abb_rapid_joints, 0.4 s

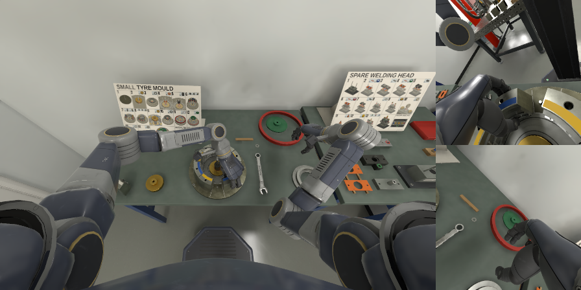R joints 10 23 26 104 16 -98 -40, 470 -344 172, 0 0 -100, 99 17 0, 54, tips 15 12 124, 24 81 126, 6 81 126, -10 40 66, -21 39 60. L joints 9 64 -99 65 113 -71 -97, 354 -53 61, -6 -5 -100, 80 59 -8, 39, tips 15 -20 124, 25 -74 126, 7 -74 126, -10 -43 56, -22 -42 51. Torso joints 705. Base. Head 0 56. Camera 105 -1 704, 56 0 -83, 0 -100 0
T_ROB_R: MoveAbsJ [9.6,23.5,26.4,104.1,15.8,-98.1,-40.3], vmax, fine, tool0;
T_ROB_R: g_MoveTo 54.1;
T_ROB_R: Set_thumb [15.0,12.2,124.2];
T_ROB_R: Set_index [23.7,81.3,125.5];
T_ROB_R: Set_middle [6.2,81.3,125.6];
T_ROB_R: Set_ring [-10.2,39.9,66.1];
T_ROB_R: Set_little [-21.1,38.8,59.7];
T_ROB_L: MoveAbsJ [9.4,64.1,-99.3,65.5,113.0,-71.2,-96.9], vmax, fine, tool0;
T_ROB_L: g_MoveTo 38.9;
T_ROB_L: Set_thumb [15.5,-19.9,124.1];
T_ROB_L: Set_index [25.3,-73.7,125.6];
T_ROB_L: Set_middle [6.6,-73.9,125.6];
T_ROB_L: Set_ring [-9.9,-43.1,56.2];
T_ROB_L: Set_little [-21.9,-42.1,51.0];
Set_torso [704.8];
Set_base [0.0,0.0,0.0];
Set_head [0.1,55.7];

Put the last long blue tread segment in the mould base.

T_ROB_R: g_MoveTo 54.5;
T_ROB_R: Set_thumb [14.6,11.3,124.6];
T_ROB_R: Set_index [23.7,81.5,125.5];
T_ROB_R: Set_middle [6.2,81.6,125.6];
T_ROB_R: Set_ring [-10.3,40.0,65.5];
T_ROB_R: Set_little [-20.7,38.8,59.8];
T_ROB_L: MoveAbsJ [9.2,64.0,-99.3,65.3,113.0,-71.2,-96.9], vmax, fine, tool0;
T_ROB_L: g_MoveTo 56.4;
T_ROB_L: Set_thumb [15.4,-10.5,124.0];
T_ROB_L: Set_index [24.1,-81.7,125.6];
T_ROB_L: Set_middle [6.6,-82.0,125.6];
T_ROB_L: Set_ring [-9.9,-41.1,60.2];
T_ROB_L: Set_little [-21.9,-41.1,54.0];
